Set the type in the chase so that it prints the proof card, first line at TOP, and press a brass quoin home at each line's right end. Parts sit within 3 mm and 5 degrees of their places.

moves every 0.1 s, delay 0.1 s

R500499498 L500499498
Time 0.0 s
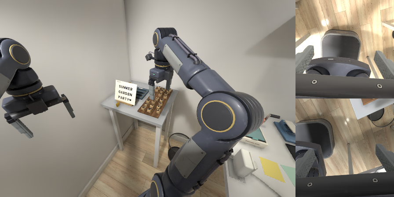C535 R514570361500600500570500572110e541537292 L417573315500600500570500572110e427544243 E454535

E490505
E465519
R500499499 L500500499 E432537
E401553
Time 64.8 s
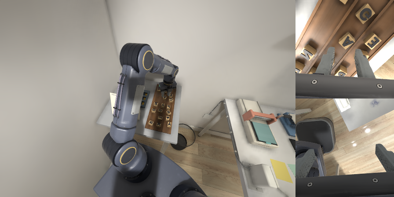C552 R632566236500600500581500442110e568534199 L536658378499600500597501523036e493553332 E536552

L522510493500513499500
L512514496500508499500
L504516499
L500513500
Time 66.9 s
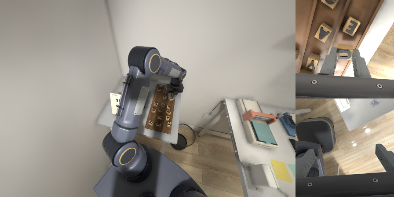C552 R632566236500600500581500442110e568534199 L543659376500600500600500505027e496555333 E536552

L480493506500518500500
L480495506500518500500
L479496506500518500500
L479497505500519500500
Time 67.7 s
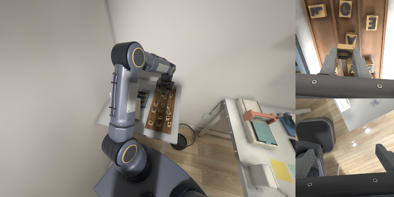C552 R632566236500600500581500442110e568534199 L527655381500600500589500454027e483552334 E536552

L480498505500519500500
L479498505500519500500
L480499505500518500500
L479500506500518500500
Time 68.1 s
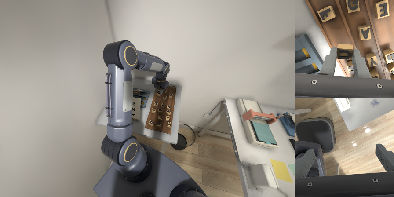C552 R632566236500600500581500442110e568534199 L519655383500600500573500432027e476552335 E536552

L479500506500518500500
L479500506500518500500
L479500506500518500500
L479500507500518500500
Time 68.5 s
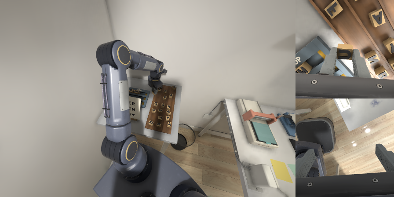C552 R632566236500600500581500442110e569534199 L511655386500600500553500415027e471552335 E536552

L479499507500519500500
L479499507501519500500
L480499506501518500500
L480500506500518500500
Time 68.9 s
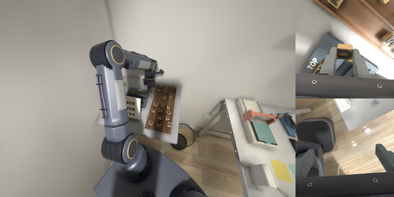C552 R632566236500600500581500442110e569534199 L502655389500600500528500404027e465553335 E536552

L480501506500518500500
L480502506500518500500
L480501505500518500500
L481501504500518500500
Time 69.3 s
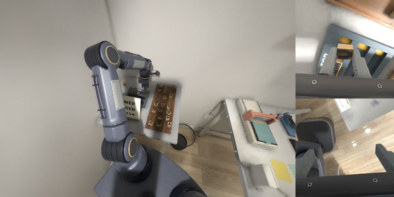C552 R632566236500600500581500442110e569534199 L494656392500600500501500400027e460554336 E536552

L482503504500517500500
L484505504501515500500
L490509503501509500500
L495513501500504500500
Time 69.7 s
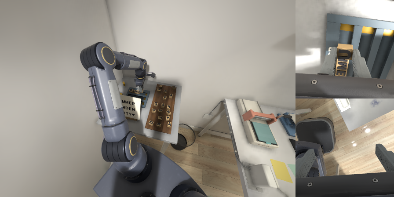C552 R632566236500600500581500442110e569534199 L487658394500600500478500402027e456555336 E536552

L498512500
L499508500
hold
hold
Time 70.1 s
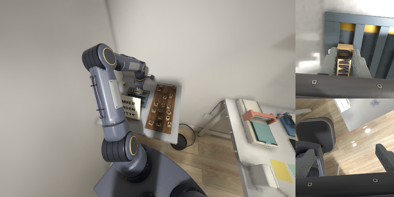C552 R632566236500600500581500442110e569534199 L486662394500600500476500403027e456557338 E536552

hold
hold
hold
L501499498
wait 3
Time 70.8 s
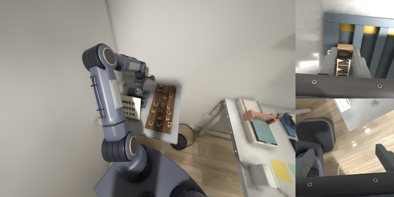C552 R633566236500600500581500442110e569534199 L486662394500600500476500403027e456557338 E536552

L500500500500501500500
hold
L499502499
L499503498
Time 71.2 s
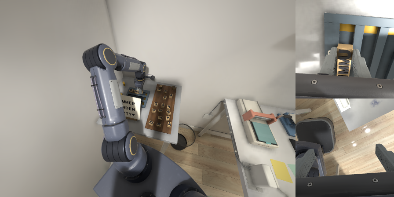C552 R632566236500600500581500442110e569534199 L486662394500600500476500403027e456557338 E536552

L499505498
L499505499
L499506499
L498505499
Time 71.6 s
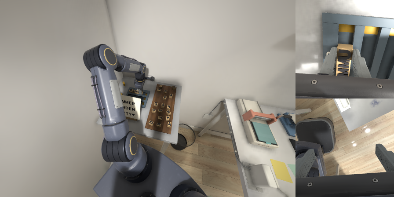C552 R632566236500600500581500442110e569534199 L486665394500600500476500403027e456558339 E536552

L497503500
L497501500
hold
L498499499
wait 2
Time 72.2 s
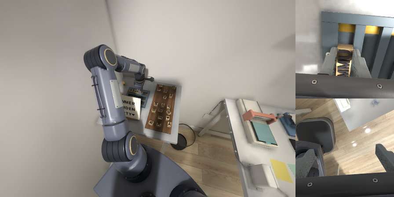C552 R632566236500600500581500442110e569534199 L485666394500600500476500403027e456559340 E536552

L498499499500500501515
L498499499500500501509
hold
hold
L500499500
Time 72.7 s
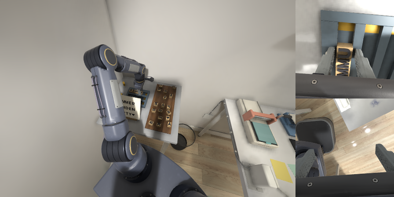C552 R632566236500600500581500442110e569534199 L485666394500600500476500403036e456558339 E536552

hold
hold
hold
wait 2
L500496499
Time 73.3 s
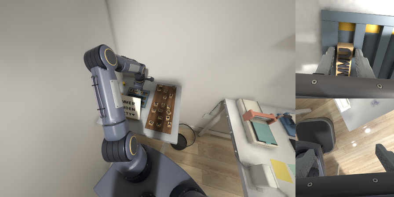C552 R632566236500600500581500442110e569534199 L485666394499600500476500403036e456559340 E536552

L500491499
L502485498500497500500
L505482496500494500500
L510485494500489499500
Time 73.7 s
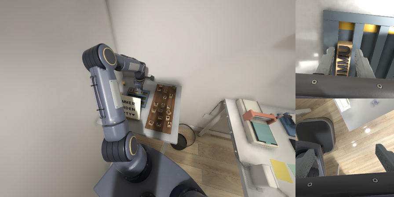C552 R632566236500600500581500442110e569534199 L486662393499600500478500402036e456557338 E536552

L515490492500484500500
L517494491500481500500
L517496491500481500500
L516498490500481500500
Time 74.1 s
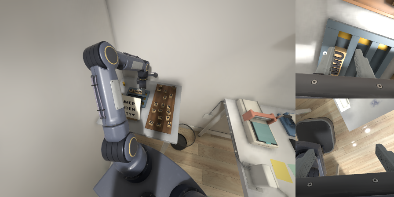C552 R633566236500600500581500442110e569534199 L492658390500600500501500400036e459554336 E536552

L516498489500481500500
L516498489500481500500
L516497488500481500500
L515497487500481500500e506497497
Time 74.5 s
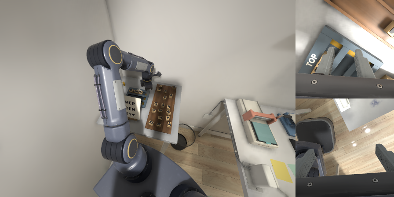C552 R632566236500600500581500442110e569534199 L499658386500600500529500404036e463552335 E536552

L516497487500481500500
L515499486500481500500
L516499485500482500500
L515499484500481500500
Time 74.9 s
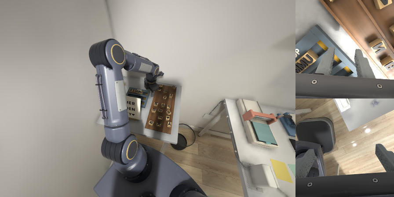C552 R632566236500600500581500442110e569534199 L506657381499600500554500416036e466550333 E536552

L514498482500481500500
L514499481500481500500
L515500480500481499500
L515501478500481500500
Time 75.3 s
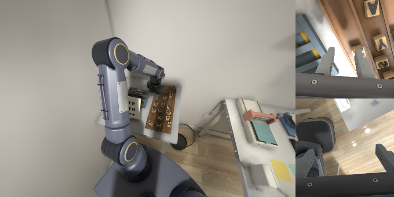C552 R633566236500600500581500442110e569534199 L513657373500600500578500437036e471547330 E536552

L515501475500481500500
L514501471500482500500
L513501468500483500500
L511502469500486500500
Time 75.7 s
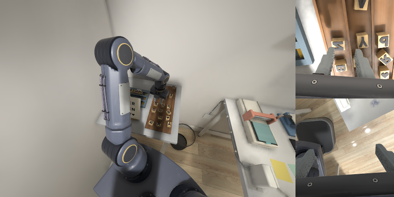C552 R632566236500600500581500442110e569534199 L518657363500600500590500457036e474545327 E536552

L508504472500490500500
L505507478500494499500
L502508485
L500508492500499500500
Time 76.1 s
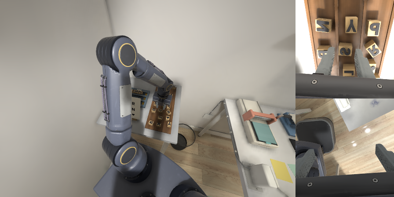C552 R632566236500600500581500442110e568534199 L522660353500600500595500469036e477543323 E536552

L500506497
hold
hold
hold
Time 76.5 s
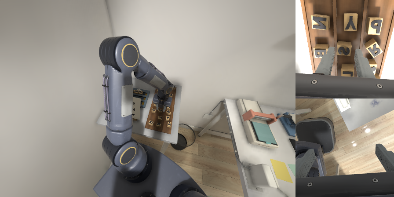C552 R632566236500600500581500442110e569534199 L522662351500600500595500469036e479544324 E536552

hold
hold
hold
L499500500
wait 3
L499500499
L499501498
L499504498
L499507498
L499508499
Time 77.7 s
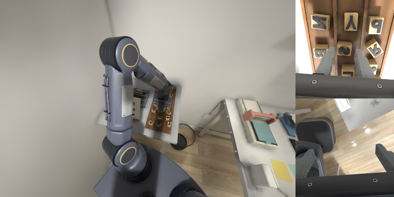C552 R632566236500600500581500442110e569534199 L522663351500600500595500469036e479544324 E536552

L499508499
hold
hold
hold
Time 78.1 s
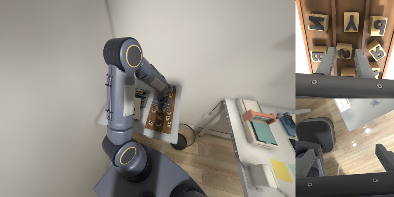C552 R632566236500600500581500442110e569534199 L522666351500600500595500469036e481545326 E536552

L499500500500500500487
hold
hold
L500499499
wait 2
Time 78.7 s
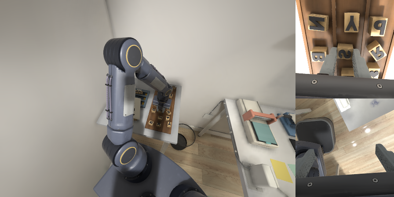C552 R632566236500600500581500442110e569534199 L522666351500600500595500469027e481545326 E536552

hold
L499499500500500500495
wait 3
L499496499
L499492498
L499484499
L499478501500499500500
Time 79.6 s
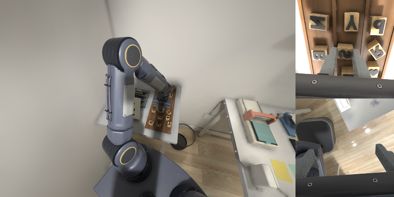C552 R632566236500600500581500442110e568534199 L522664351500600500595500469027e480544325 E536552

L495480507500492500500
L490486513500485500500
L487492516500482500500
L487495517500481500500
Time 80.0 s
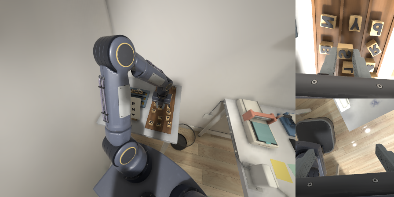C552 R632566236500600500581500442110e569534199 L520657354500600500598500480027e476542321 E536552

L487497516500481500500
L487497516500481500500
L487498517500481500500
L487498517500482500500
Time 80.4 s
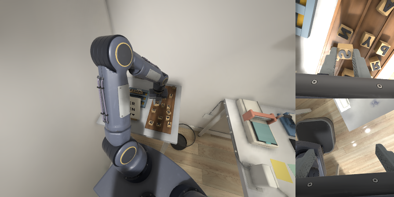C552 R632566236500600500581500442110e569534199 L515655361500600500600500507027e475542322 E536552

L487499516500482500500
L487499515501481500500
L487499515501481500500
L487499515500482500500
